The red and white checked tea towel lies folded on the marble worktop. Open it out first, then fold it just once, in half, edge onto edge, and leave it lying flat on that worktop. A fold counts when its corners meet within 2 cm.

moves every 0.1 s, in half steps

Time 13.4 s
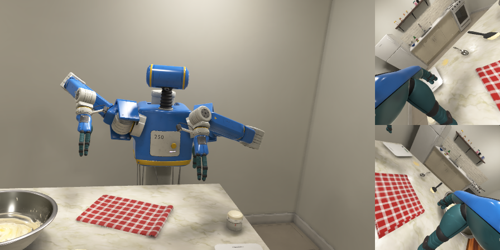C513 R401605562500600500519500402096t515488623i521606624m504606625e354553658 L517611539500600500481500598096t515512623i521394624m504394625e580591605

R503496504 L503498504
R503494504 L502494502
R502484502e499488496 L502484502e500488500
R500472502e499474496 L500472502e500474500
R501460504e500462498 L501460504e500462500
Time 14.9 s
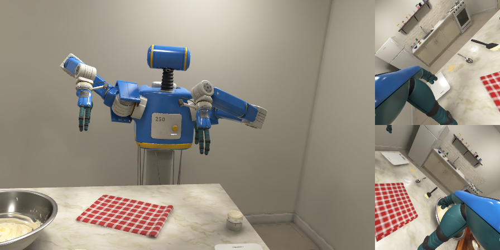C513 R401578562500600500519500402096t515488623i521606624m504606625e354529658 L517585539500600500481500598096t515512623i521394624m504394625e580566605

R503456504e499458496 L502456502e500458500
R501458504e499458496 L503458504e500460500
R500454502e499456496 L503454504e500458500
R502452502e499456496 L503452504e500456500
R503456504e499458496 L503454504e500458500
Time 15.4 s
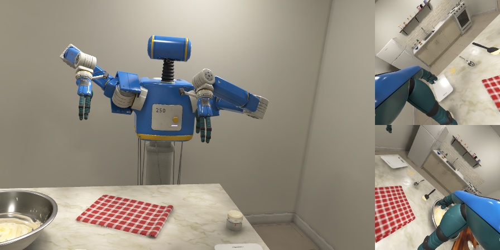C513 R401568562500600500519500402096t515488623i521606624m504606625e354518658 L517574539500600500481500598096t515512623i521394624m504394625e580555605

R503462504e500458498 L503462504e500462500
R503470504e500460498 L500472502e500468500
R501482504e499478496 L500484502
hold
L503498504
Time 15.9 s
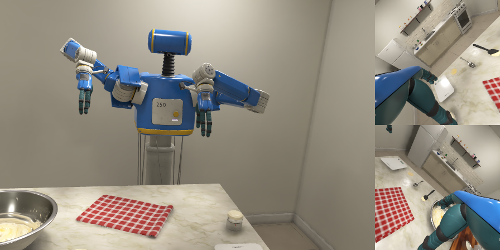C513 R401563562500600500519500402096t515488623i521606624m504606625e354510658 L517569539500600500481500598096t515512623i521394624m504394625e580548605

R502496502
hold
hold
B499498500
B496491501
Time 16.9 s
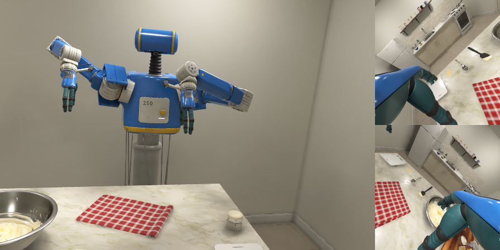C513 R381562565500600500521500402096t515488623i521606624m504606625e334511660 L497569545500600500479500598096t515512623i521394624m504394625e560548610

L490496500 B478446508
B480450507
B484460506
B488470504
B493483502
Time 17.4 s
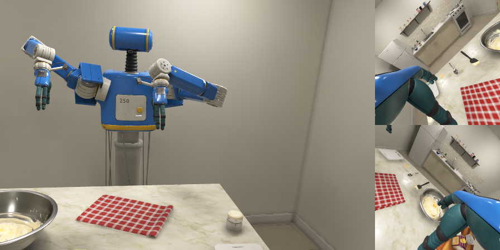C513 R358563567501600500523500403096t515488623i521606624m504606625e309511661 L475569549501600500477500597096t515512623i521394624m504394625e537548618

hold
hold
hold
hold
hold
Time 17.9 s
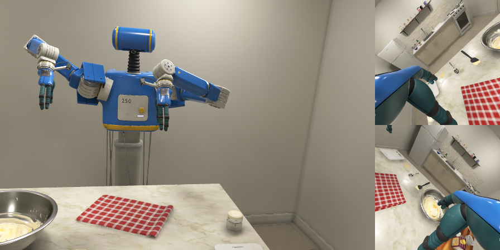C513 R361562568499600500523500403096t515488623i521606624m504606625e307511661 L478569550500600500476500597096t515512623i521394624m504394625e536548619

hold
hold
hold
hold
hold
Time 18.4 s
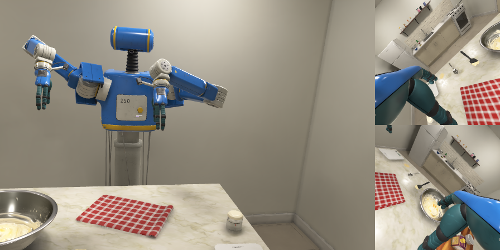C513 R358563567500600500523500403096t515488623i521606624m504606625e307511661 L475569549500600500477500597096t515512623i521394624m504394625e535548618

R521522503499506496500 L495522509500522500500t500498501i500502501m500503500
R531550501499510492500t500501500i500499500 L482546515500544500500t500494502i500504501m500502500
R538568500498514488500m500499500 L475564518500560500500t500496501m500504500
R544578497498516486500t500501500 L469570519500568502500t500494501i500506501m500505500
R548588496498516486500 L465580522500574502500i500504500m500505500
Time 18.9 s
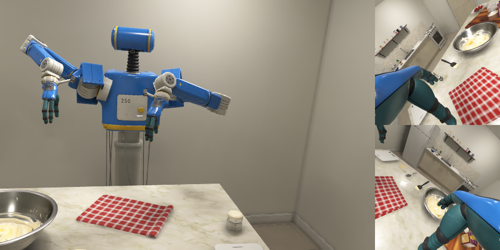C513 R366576567508600499514498401096t515489623i521604624m504606625e307511655 L470581552501600501516499599094t515508624i521399625m504398625e540557623

R548588496498516486500m500499500 L465580522498574502500t500495501i500504501m500501500
R538568498496514488500e496520440 L472564517498558502500t500485503i500509502m500504501
R528546499497510492500e511494456 L480544511500542500500t500499500i500502500m500504500
R521534503497508494500e518484463 L486532512500532500500
R521534505497508494500e512496462 L488530514500530500500
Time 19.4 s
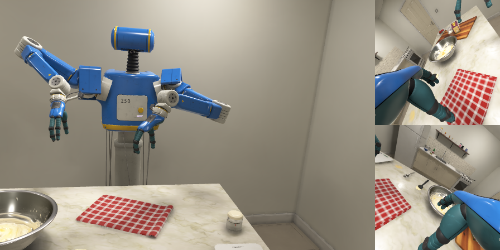C513 R375593565516599496503495400096t515489623i521605624m504605625e307513641 L463597556501600500560499580080t516499626i521406626m504404625e541567626

R523534504499506492500e497524460 L488532512500530502500t500503498
R521532503499506494500i500499501m500499500e478560463 L487530508500526502500t500499499i500503499m500503500
R514526500499504496500e465586473 L489522506500520500500t500497500
R508520501497504496500e461612482 L491516506500516500500t500494501i500503500m500503500
R508514501e452662490 L491514508500516500500t500484501i500508501m500506500
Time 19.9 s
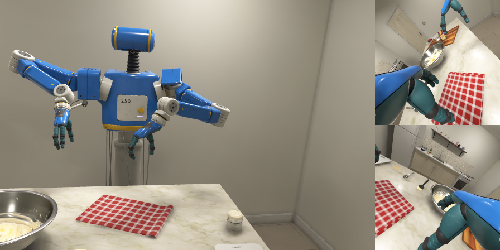C513 R380601564521598493498493400096t515489623i521604625m504604625e302529633 L460605557500600500577500564076t516498625i521408625m504407625e540571626

R507514503498502498500e463712494 L493514507500514500500t500499499i500499500m500501500
R509516503500504498500e488716498 L493514507500514500500i500498500m500499500
R511518502499504496500e518692499 L493514507500514500500
R514518502e531654501 L495516507500514500500t500504500
R514518502500502498500e537622502 L497516507500514500500
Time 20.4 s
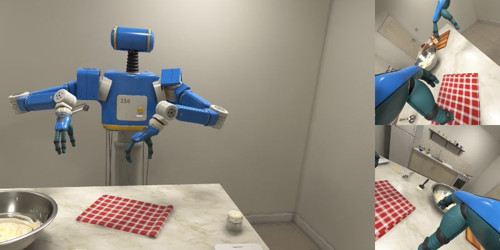C513 R382607564523597492495493400096t515489623i521604625m504604625e300577634 L458610559500600500585499553076t515499624i521408626m504408625e539574626

R514514502500504498500e539600502 L497514507498514500500
R513516504498504498500e539586506 L495514507498514502500
R515522504497504496500t500501501e542580511 L491520508500518502500i500499500
R531550503497508492500e543576517 L478546514500538500500t500491500i500504500m500503500
R546580499494514491500m500499500 L467574520500560498500t500495500m500505500
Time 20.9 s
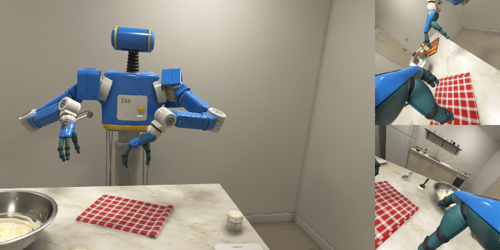C513 R388616564527596489489492401096t515490624i521604625m504604625e311600636 L454618561500600500595500532072t515495625i521409626m504409625e536578625

R552596498494516489500 L461590521500568500500t500496500m500505500
R552594496494514489500t500501500i500499500 L460588519500562500500t500497500m500501500
R548586498494510491500 L462580518500554500500t500485499i500509500m500504499
R542576499495508493500m500499500 L466570518500544500500t500496500i500504500m500505500
R536566498497506494500 L472562515498530500500t500498500i500504500
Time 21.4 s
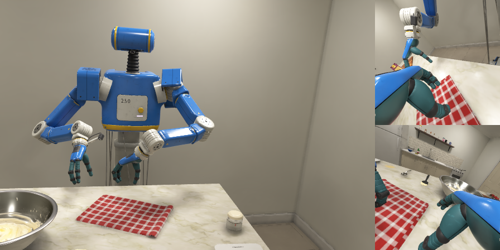C513 R400639562533593482478489403096t515491624i521602625m504603625e323616644 L444640565500600501599500483055t515486624i521417626m504416625e522588619

R530556499497504496500 L476554514498518500500t500501500m500500501e468518491
R526548498 L479546509t500495500i500504500m500501500
R524542498e520514501 L481540507500502500500t500498500i500502500
R522536498e518512497 L481538507t500502500m500503500
R518532499e516510499 L483532507m500502500
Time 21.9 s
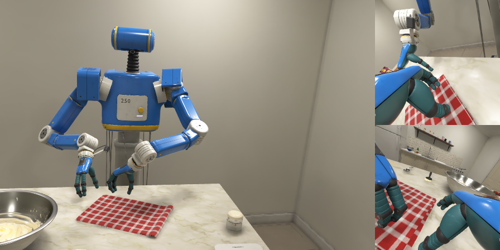C513 R407651561534592481477488403096t515491624i521602625m504603625e330621646 L439652567500600501597500478053t515486624i521419626m504418625e516593618

R512524500 L487524504
R508516501 L493516505
R506506501 L497506505
hold
hold
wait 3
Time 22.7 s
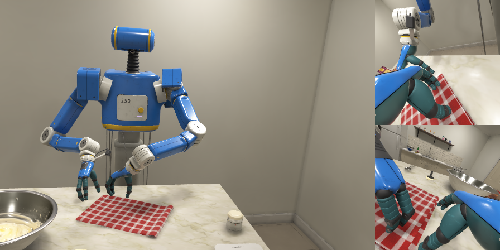C513 R408654560534592481477488403096t515491624i521602625m504603625e332623646 L437655567500600500598500478054t515488624i521419626m504418625e513595619

R499494504 L501496504
L501494504
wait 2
L502498502
hold
R506498499 L498500502
